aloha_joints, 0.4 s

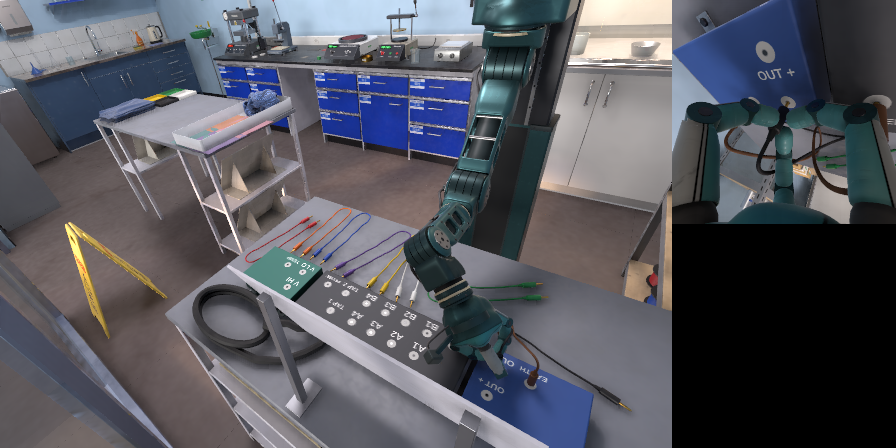R joints -5 48 57 48 -74 154, 639 194 900, -14 47 -87, -77 -60 -20, 11, tips 0 -14 137, 10 6 135, -13 8 137. Torso joints 616. Base. Camera 1043 224 1503, -59 -54 -60, -59 79 -12
[-0.082, 0.844, 1.002, 0.835, -1.285, 2.687, 0.08, 0.000, -0.014, 0.137, 0.010, 0.006, 0.135, -0.013, 0.008, 0.137, 0.616, 0.000, 0.000, 0.000]

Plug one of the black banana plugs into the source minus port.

[-0.082, 0.842, 0.978, 0.839, -1.269, 2.669, 0.00, 0.000, -0.010, 0.134, 0.008, 0.005, 0.134, -0.009, 0.005, 0.134, 0.616, 0.000, 0.000, 0.000]
